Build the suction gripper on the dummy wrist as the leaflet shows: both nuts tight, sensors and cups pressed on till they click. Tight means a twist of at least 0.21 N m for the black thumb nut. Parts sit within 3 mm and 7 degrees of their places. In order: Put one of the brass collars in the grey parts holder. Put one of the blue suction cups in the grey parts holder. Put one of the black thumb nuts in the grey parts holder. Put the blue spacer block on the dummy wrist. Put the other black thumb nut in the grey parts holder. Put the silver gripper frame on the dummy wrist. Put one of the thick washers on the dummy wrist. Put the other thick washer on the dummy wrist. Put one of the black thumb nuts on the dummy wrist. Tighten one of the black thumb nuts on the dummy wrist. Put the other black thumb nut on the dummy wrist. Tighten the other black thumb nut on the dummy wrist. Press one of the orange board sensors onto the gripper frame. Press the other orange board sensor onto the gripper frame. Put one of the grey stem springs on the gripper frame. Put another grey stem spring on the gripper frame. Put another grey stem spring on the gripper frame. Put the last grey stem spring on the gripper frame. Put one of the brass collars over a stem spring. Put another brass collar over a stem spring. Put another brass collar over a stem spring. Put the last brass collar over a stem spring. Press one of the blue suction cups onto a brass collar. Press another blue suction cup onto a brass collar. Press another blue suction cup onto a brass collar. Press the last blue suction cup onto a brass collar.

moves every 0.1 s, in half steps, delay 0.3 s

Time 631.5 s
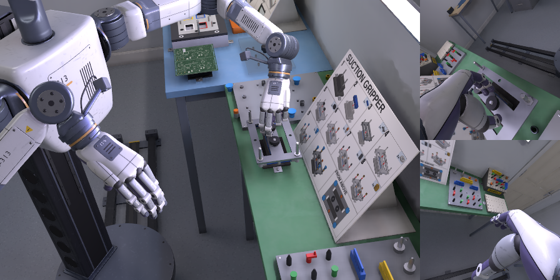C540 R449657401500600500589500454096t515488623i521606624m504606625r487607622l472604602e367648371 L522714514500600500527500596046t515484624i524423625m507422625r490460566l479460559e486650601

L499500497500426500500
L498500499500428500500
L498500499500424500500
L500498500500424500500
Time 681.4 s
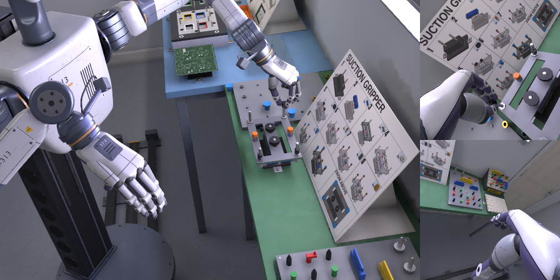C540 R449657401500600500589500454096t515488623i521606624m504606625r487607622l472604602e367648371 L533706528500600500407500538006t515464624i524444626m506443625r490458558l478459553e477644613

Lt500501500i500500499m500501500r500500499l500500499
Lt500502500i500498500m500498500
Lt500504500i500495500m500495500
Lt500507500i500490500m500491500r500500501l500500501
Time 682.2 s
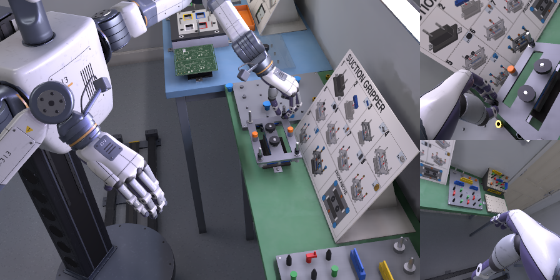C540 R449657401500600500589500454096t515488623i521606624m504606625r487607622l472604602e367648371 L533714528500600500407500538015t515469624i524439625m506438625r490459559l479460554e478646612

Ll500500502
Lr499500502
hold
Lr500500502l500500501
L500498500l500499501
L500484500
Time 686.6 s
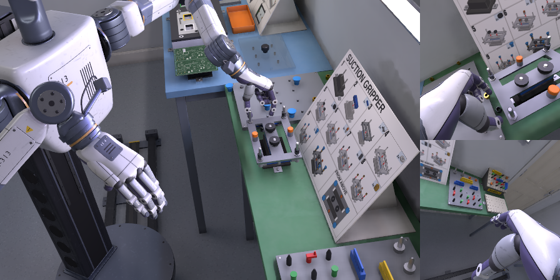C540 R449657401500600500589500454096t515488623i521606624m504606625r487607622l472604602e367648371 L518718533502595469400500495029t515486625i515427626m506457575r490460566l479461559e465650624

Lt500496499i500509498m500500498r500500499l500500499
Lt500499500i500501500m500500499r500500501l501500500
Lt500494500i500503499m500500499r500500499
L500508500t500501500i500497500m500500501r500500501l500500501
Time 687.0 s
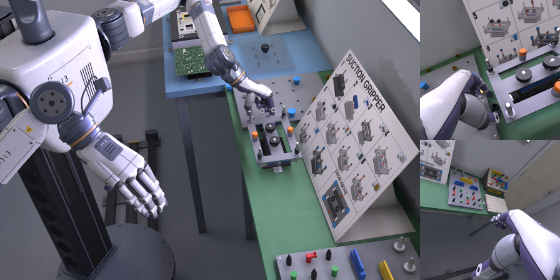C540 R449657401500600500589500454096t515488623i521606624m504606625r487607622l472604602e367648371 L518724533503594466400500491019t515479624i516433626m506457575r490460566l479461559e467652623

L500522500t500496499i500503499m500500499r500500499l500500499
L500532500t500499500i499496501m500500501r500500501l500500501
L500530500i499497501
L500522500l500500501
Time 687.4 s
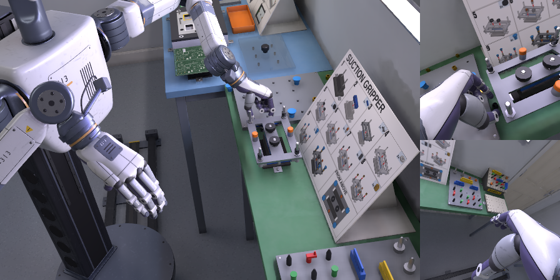C540 R449657401500600500589500454096t515488623i521606624m504606625r487607622l472604602e367648371 L518725533503594466400500491015t515476624i516435625m506457574r490460566l479461559e467652623

hold
hold
hold
Lt500496500i500505500
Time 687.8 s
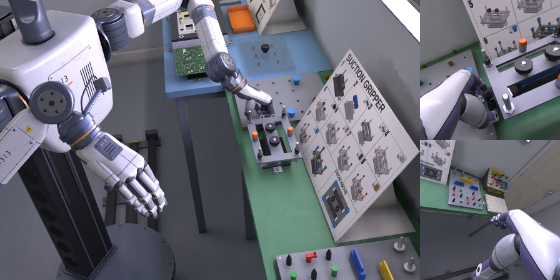C540 R449657401500600500589500454096t515488623i521606624m504606625r487607622l472604602e367648371 L518730533503594466400500491014t515474624i515433625m506457574r490460566l479461560e469653621

hold
Lt500496500i501506500
Lt500496500i501504500
Li500503500
Lt500497500
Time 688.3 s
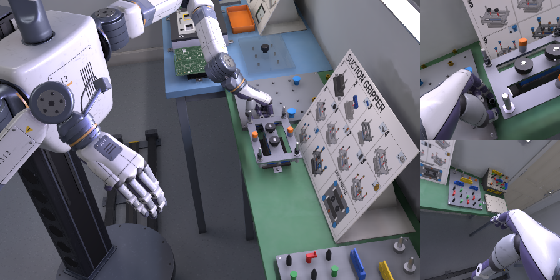C540 R449657401500600500589500454096t515488623i521606624m504606625r487607622l472604602e367648371 L518730533503594466400500491009t515471624i515437626m506457574r490460566l479461560e469653621

Lt500499500i500503499r500500499l500500499
Lt500495499i501507498m500500498r500500498l500500498
Lt500494498i501508497m500500497r500500497l501500497
Li501507498m500500497r500500497
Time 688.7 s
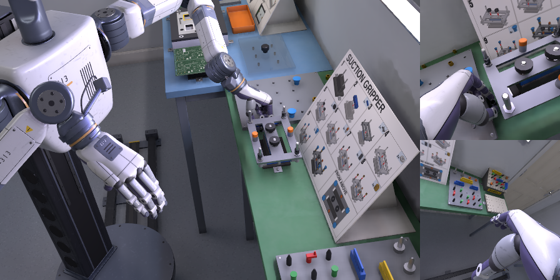C540 R449657401500600500589500454096t515488623i521606624m504606625r487607622l472604602e367648371 L518730533503594466400500491004t515468624i516440626m506457574r490460566l479461560e469653621

L500498500t501494498m500500497r500500497l501500497
L500494500i501505499m500500497r500500497
L500486500m500500497r500500497l500500498
L500480500m500500497r500500497l500500498
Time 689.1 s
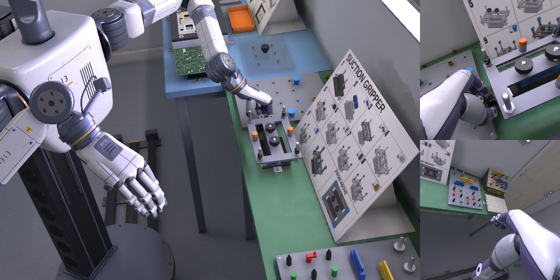C540 R449657401500600500589500454096t515488623i521606624m504606625r487607622l472604602e367648371 L518730533503594466400500491002t515467624i516443625m506456571r490460563l479461557e469653621

L500480500
Lm500500497r500499498l500499498
hold
hold
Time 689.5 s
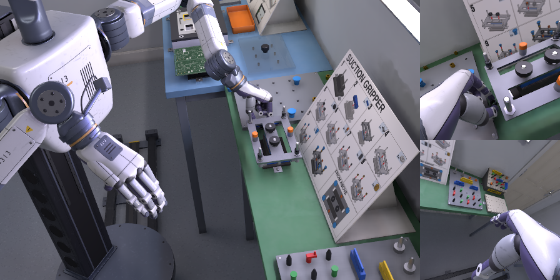C540 R449657401500600500589500454096t515488623i521606624m504606625r487607622l472604602e367648371 L518727533503594466400500491002t515467624i516442625m506456568r491460560l479461554e468652622

L501472498500506500500m500499499r499499499l500499499
L501442498500516500500
L498410496500526500500
L490396493500534500500
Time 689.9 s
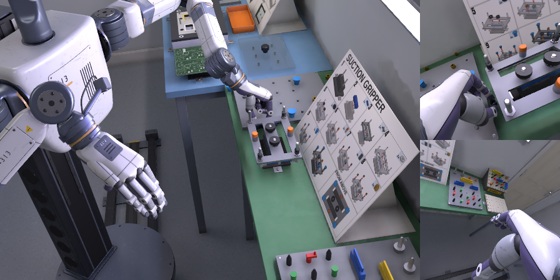C540 R449657401500600500589500454096t515488623i521606624m504606625r487607622l472604602e367648371 L518726533503594466400500491002t515467624i516442625m506456565r491459558l479460553e467652622

L482390483500540500500
L474398475499540502500
L467440470499538502500
L467486470500534500500
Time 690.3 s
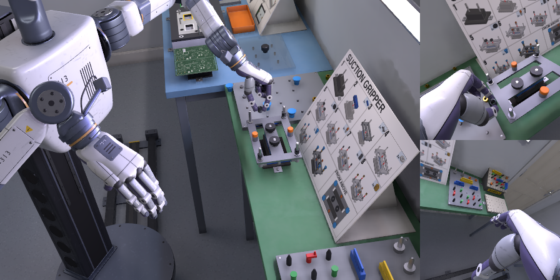C540 R449657401500600500589500454096t515488623i521606624m504606625r487607622l472604602e366648371 L516708532497594466401500510003t515467624i516442625m506455565r490459557l478459552e461651627

L476524481500524500500
L491536492
L500530500
hold
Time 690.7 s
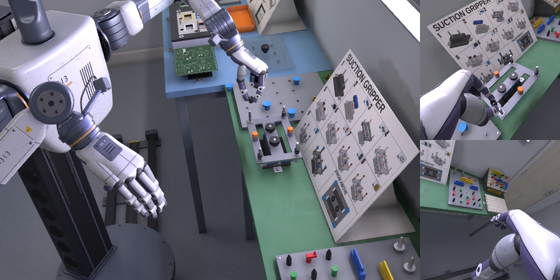C540 R449657401500600500589500454096t515488623i521606624m504606625r487607622l472604602e367648371 L510698527489594468406500534003t515466624i516442625m506455565r490459557l478459552e459650628

L500502500500500500500
hold
hold
L499502502
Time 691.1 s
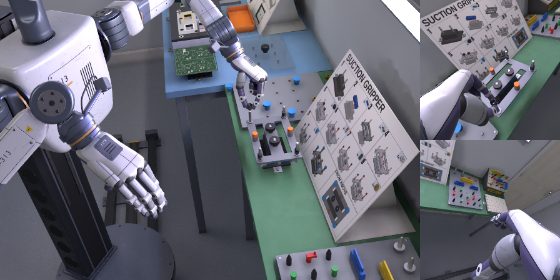C540 R449657401500600500589500454096t515488623i521606624m504606625r487607622l472604602e367648371 L509703526487594468407500537003t515466624i516442625m506455565r490459557l478459552e460650628

L499504502t502495499r500499500
L499510502
L500518500
L500530500
L498542499
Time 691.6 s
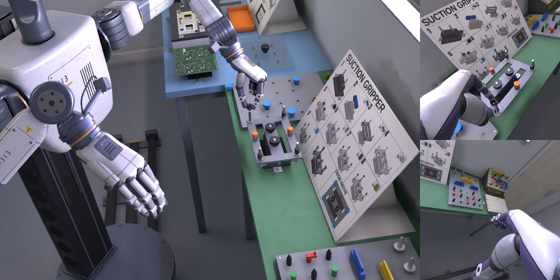C540 R449657401500600500589500454096t515488623i521606624m504606625r487607622l472604602e367648371 L509703527488594468407500537003t516467624i516443625m506455565r490458557l478459552e460650628

L500542500i500505498l500500501
L500538500t500497499i500504499
L500522500t500499500i500501500l501500500
Lt500501500i500499500l500500499
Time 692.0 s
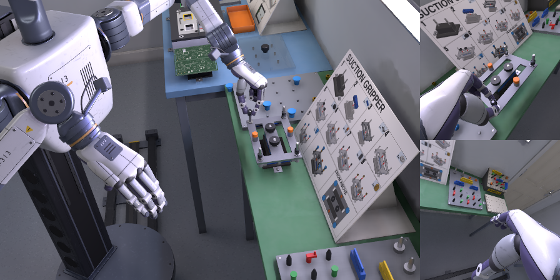C540 R449657401500600500589500454096t515488623i521606624m504606625r487607622l472604602e367648371 L509710526487594468407500537003t516466624i516442625m506455565r490458557l478459552e460651627

Lt500503500i500497500
Lt500505500i500495500
L500500500t500506500i500492500m500500502r500502503l500500502
Lt499503500i499494500m500501507r500503504l500500503
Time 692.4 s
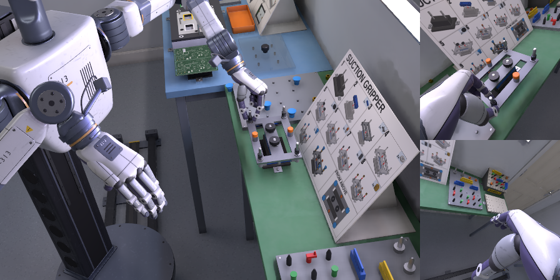C540 R449657401500600500589500454096t515488623i521606624m504606625r487607622l472604602e367648371 L509714527487594468407500537004t516468624i516441626m506455565r490458558l478459552e461651627

Li499497500r500501506l501501503
Lm500499504l501503504
Lm500500502r500499503
Lm500500502r500500502l501501503
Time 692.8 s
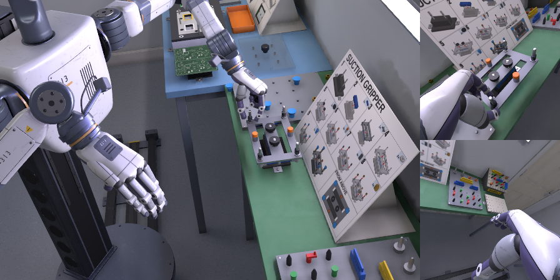C540 R449657401500600500589500454096t515488623i521606624m504606625r487607622l472604602e367648371 L509714527487594468407500537013t516473624i515434626m507456569r490460561l478459554e461651627

Lr500500502
Lm500500502
Ll500500501
L499486502
L499462502
L500460514507494500500t500501501i500499500
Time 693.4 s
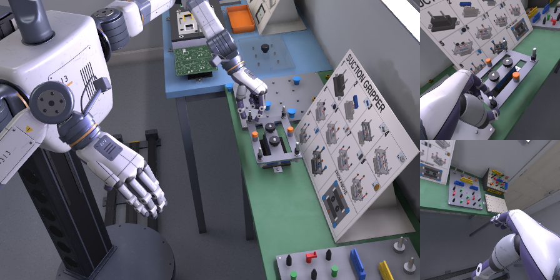C540 R449657401500600500589500454096t515488623i521606624m504606625r487607622l472604602e367648371 L509714527487594468407500537013t515473624i515433626m507456574r490460566l479461559e461651627

L501488537517484497500
L515518549525476495500t500502500i500499500
L542536541529472493500i500499500
L568540525529472493500
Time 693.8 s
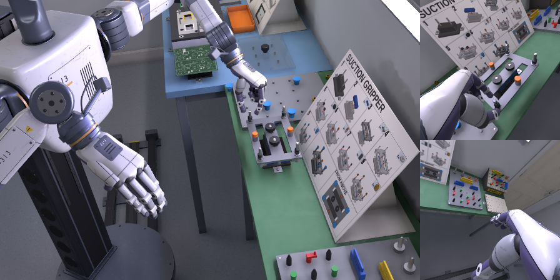C540 R449657401500600500589500454096t515488623i521606624m504606625r487607622l472604602e367648371 L509708529489595471406499534014t515473624i515433626m507456574r490460566l479461559e460651628

L580536511528472495500
L574532505525476495500e570496444
L557532502522480496500e559496449
L535526502515488496500e539498464
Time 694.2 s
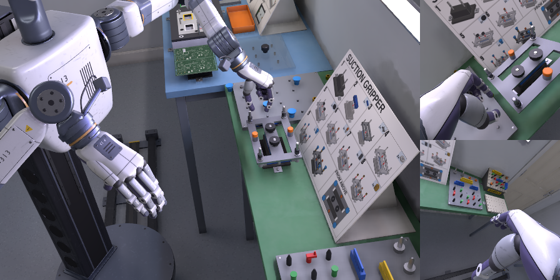C540 R449657401500600500589500454096t515488623i521606624m504606625r487607622l472604602e367648371 L519715536497599487401499516016t515475624i515432626m507456574r490460566l479461559e464651625

L514514500
hold
L500500500
hold
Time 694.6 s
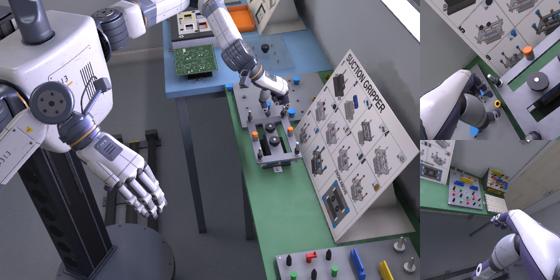C540 R449657401500600500589500454096t515488623i521606624m504606625r487607622l472604602e367648371 L529720537500600500400500504016t515475624i515432626m507456574r490460566l479461559e475650615

L500504500
L500516500
L500530500
L500534500
L502528501
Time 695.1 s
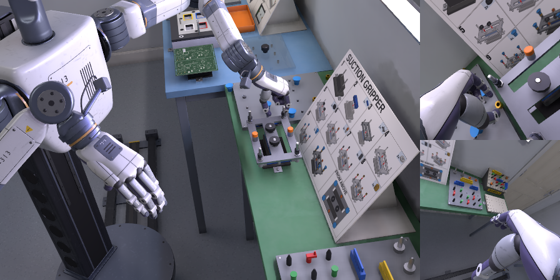C540 R449657401500600500589500454096t515488623i521606624m504606625r487607622l472604602e367648371 L529721537500600500400500504016t515475624i515432626m507456574r490460566l479461559e476650615

L500514500
L500506500
hold
L500502500t500496500i500505500
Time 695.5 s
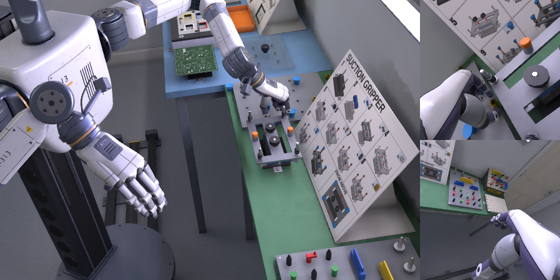C540 R449657401500600500589500454096t515488623i521606624m504606625r487607622l472604602e367648371 L529726537500600500400500504016t515475624i515432626m507456574r490460566l479461559e477652613

hold
Li500506500
Lt500496500i500505499
Lt500496500
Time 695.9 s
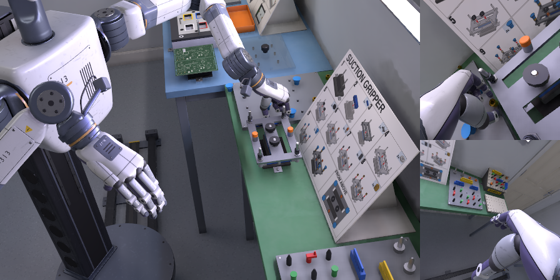C540 R449657401500600500589500454096t515488623i521606624m504606625r487607622l472604602e367648371 L529727537500600500400500504015t515475624i515432626m507456574r490460566l479461559e477652613

L500498500i500503500
L502494501t500501500i500499500
L502484501t501496499i501505499m500500499r500500499l500499500
L500478500t501491498i502509497m500500497r500500497l501499498
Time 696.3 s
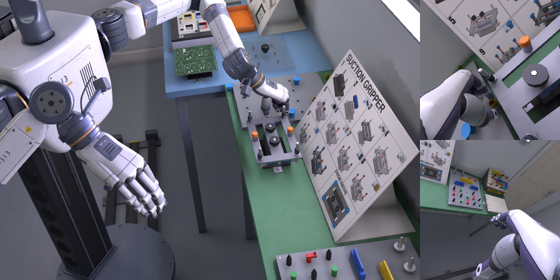C540 R449657401500600500589500454096t515488623i521606624m504606625r487607622l472604602e367648371 L529727537500600500400500504008t515470624i515439625m507456574r490460566l479461559e477652613

L498482499t500497500i500500501m499500500r500500501l500500501
Lt500499500i499500500r500500501l500500501
Lt499504501i499495501m500500502
L502500501t499502501
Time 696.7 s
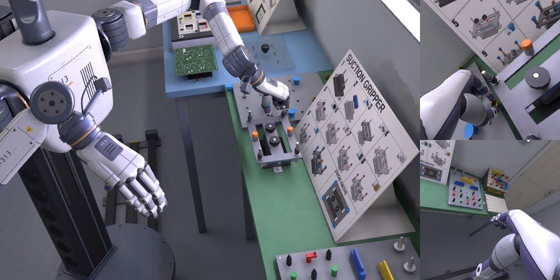C540 R449657401500600500589500454096t515488623i521606624m504606625r487607622l472604602e367648371 L529724537500600500400500504001t516466623i516444624m507456573r490460565l479461559e476651614

hold
Lt500509500i499490500
hold
hold
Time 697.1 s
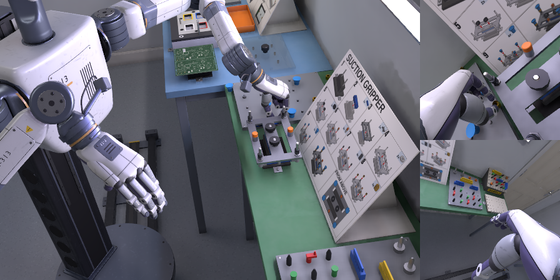C540 R449657401500600500589500454096t515488623i521606624m504606625r487607622l472604602e367648371 L529723537500600500400500504003t515466624i516441625m506456574r490460566l478461560e476651614

hold
L500506500
L499514502500498500500
L499518502
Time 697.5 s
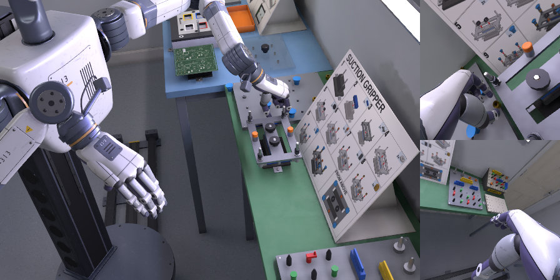C540 R449657401500600500589500454096t515488623i521606624m504606625r487607622l472604602e367648371 L529723537500600500400500504015t515474624i515432625m506456574r490460566l478461560e476651614

L500518500
L500514500
hold
hold
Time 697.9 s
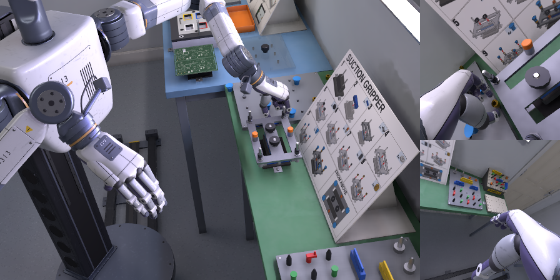C540 R449657401500600500589500454096t515488623i521606624m504606625r487607622l472604602e367648371 L529725538500600500400500503016t515475624i515432625m506456574r490460566l478461560e476652614

L500502500t500496501i500504501
Li500509501
Lt500495500i500504500
Lt500493500i500506500
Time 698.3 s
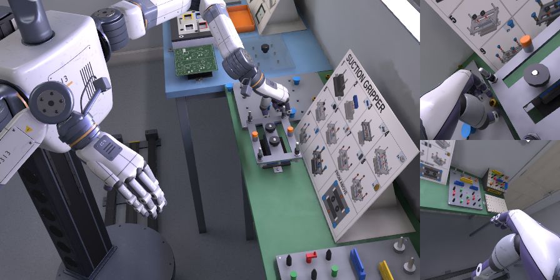C540 R449657401500600500589500454096t515488623i521606624m504606625r487607622l472604602e367648371 L529727538500600500400500503016t515475624i515432625m506456574r490460566l478461560e477652613

Li500503500
Lt500498500i500502500
Lt501492498i501506498m500500499r500500499l500500499
L502500501t500495499i500500499m500501500r500501500l501500500
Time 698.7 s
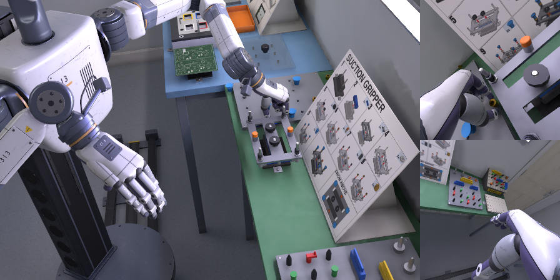C540 R449657401500600500589500454096t515488623i521606624m504606625r487607622l472604602e367648371 L529727537500600500400500503009t515471625i515439626m506456574r490460566l478461560e477652613

L502494501i500499500r500500501
L502484501t500496499r500500501l500500501
L500478500i501504499
L498482499t501494498i501509497m500500497r500500497l500500498
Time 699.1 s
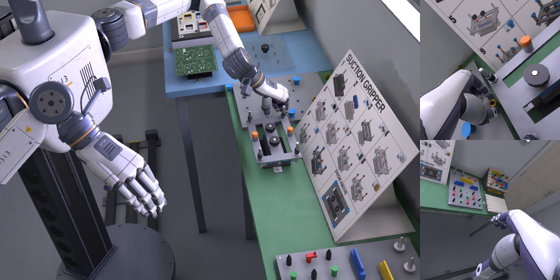C540 R449657401500600500589500454096t515488623i521606624m504606625r487607622l472604602e367648371 L529727538500600500400500503004t515468625i516440625m506456574r490460566l479461559e477652613

hold
Li501507498m500500497r500500497l501500497
Lt501491498i501508498m500500497r500500497l501499497
Lt501490497i501509497m500500497r500500497
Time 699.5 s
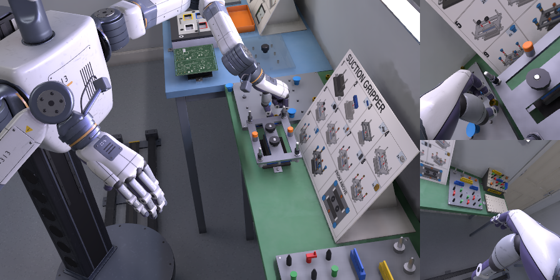C540 R449657401500600500589500454096t515488623i521606624m504606625r487607622l472604602e367648371 L529723538500600500400500503003t515467624i516441625m507457573r490460565l479461559e476652614

L502488497500502500500m500500497r500500497l500500498
L507464490500504500500t501492498i501507498m500500497r500500497l500500498e503486499
L512436479500506500500t501493498i501506498m500500497l500500498e503478495
L516414470500508500500m500500497r500499498l500499498e510474490
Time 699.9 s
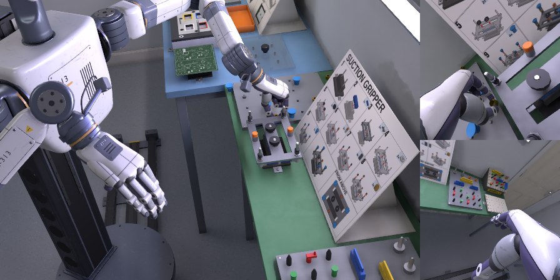C540 R449657401500600500589500454096t515488623i521606624m504606625r487607622l472604602e367648371 L529723538500600500400500503002t515466624i516441625m507456569r490460561l479460555e476652614

L518410466500508500500t501494498i501505498e513476485
L519416465500508500500m500499499e515472481
L515450471502508501500i501506498r500498499e515480481
L510494482t501491498i501509498m500499499e512496486
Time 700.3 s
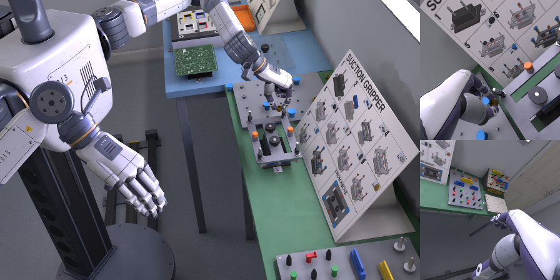C540 R449657401500600500589500454096t515488623i521606624m504606625r487607622l472604602e366648371 L531710533500600500400500508003t515466624i516441625m507456566r490460559l479460553e477648613

L503522495t501490497i501511497l500499499
Lm500500498r499499499
L500506500498500499500t501491498i501509497
Lt501493498i501507497l500500499
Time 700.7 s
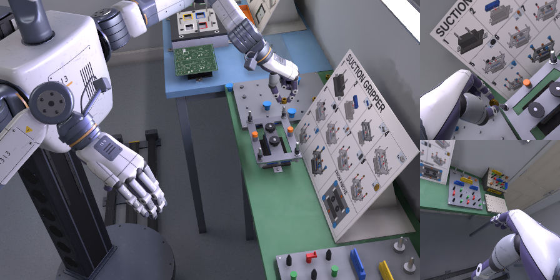C540 R449657401500600500589500454096t515488623i521606624m504606625r487607622l472604602e367648371 L534703528500600501401500512003t515466624i516441625m507455565r490458557l478459552e480645610

Lt501494499i501506498
Lt501495499i501504499m500500501l501500501
Li501505499m500500502r500501501l501501502
L500502500
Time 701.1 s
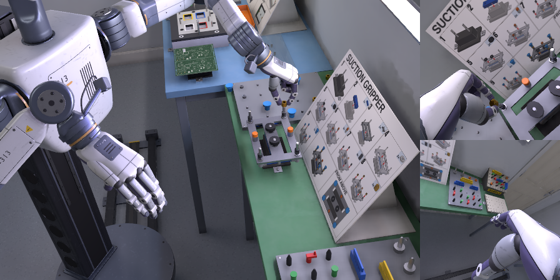C540 R449657401500600500589500454096t515488623i521606624m504606625r487607622l472604602e366648371 L534704528500600500401500512003t515467624i516441625m507455563r490457557l478458551e480645609

L500506500m500500502r500501501
L500512500t500497499i500504499r500500501l500500501
L500518500i500503499m500501503r500501502l500500502
L500522500t500498499i500502499r500501503
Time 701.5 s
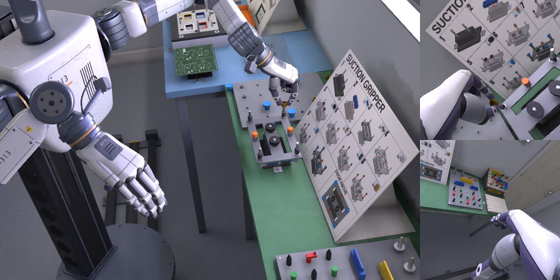C540 R449657401500600500589500454096t515488623i521606624m504606625r487607622l472604602e366648371 L534704528500600500401500512004t515467624i516441625m507455565r490458558l478459553e480645609

L500520500m499501503l501501502
L500516500t500498500
L500510500t500499500i500501500m500500499r500500499l500500499
Lt500501500i500499500
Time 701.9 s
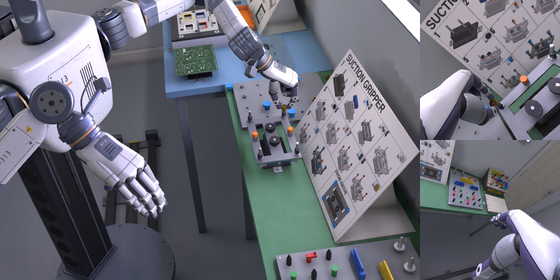C540 R449657401500600500589500454096t515488623i521606624m504606625r487607622l472604602e366648371 L534708528500600500401500512004t515467624i516440625m507456568r490459561l478459555e480646609

Lt500503500i499497500
Lt500505500i499495500
Lt500505500i499493500m500500502r500500502l500500502
Li500495500l501501503
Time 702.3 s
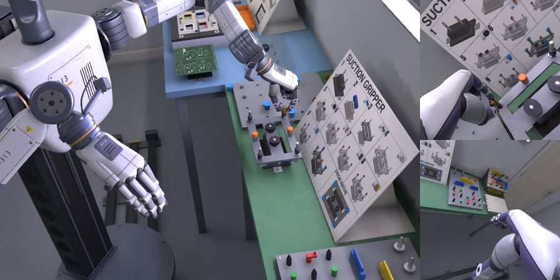C540 R449657401500600500589500454096t515488623i521606624m504606625r487607622l472604602e366648371 L534710528500600500401500512005t515468625i516440625m507457567r490459560l478460554e480647609

hold
Lm500500502r500500502l501501503
Lr500500502
Lm499500502r500500502
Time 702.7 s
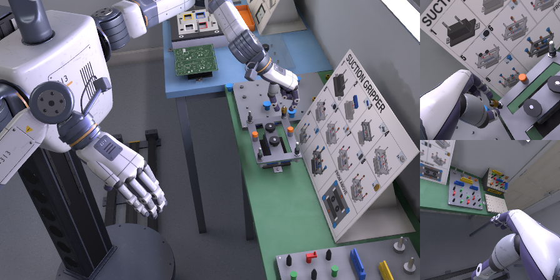C540 R449657401500600500589500454096t515488623i521606624m504606625r487607622l472604602e366648371 L534710528500600500401500512014t515473624i515433625m507457569r490459562l478461557e480647609

Lm499500502r500500502l500500501
Lm500500502
Lm500500502
L500486500m500500502r500501501
L502462501500498500500
L515452510496490499500
L534464525489478495500
L550488537486468493500
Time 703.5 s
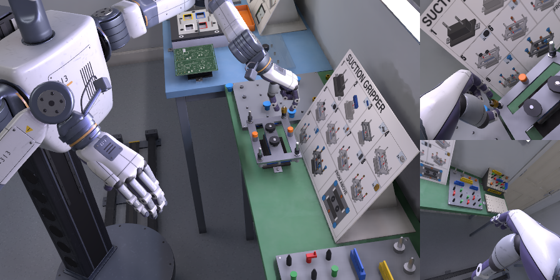C540 R449657401500600500589500454096t515488623i521606624m504606625r487607622l472604602e366648371 L534709528500600500401500512014t515474624i515432625m506457573r490459565l478461559e480647609

L559510541484464491500
L562522540484462491500
L559528541484462491500e500506500
L558528539484464491500t501501500e502502497
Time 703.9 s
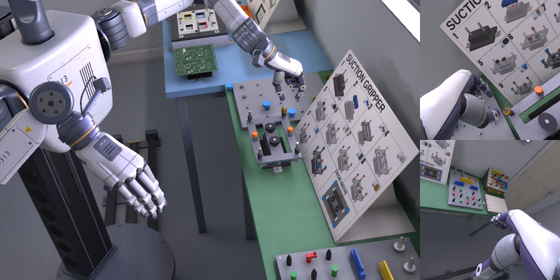C540 R449657401500600500589500454096t515488623i521606624m504606625r487607622l472604602e366648371 L540702532503600494400503499014t515474624i515432625m506457574r490460566l478461559e479646611

L558528542484464491500
L559528541484464491500t500501500
L559528541484464491500
L558528539484464491500i500499500
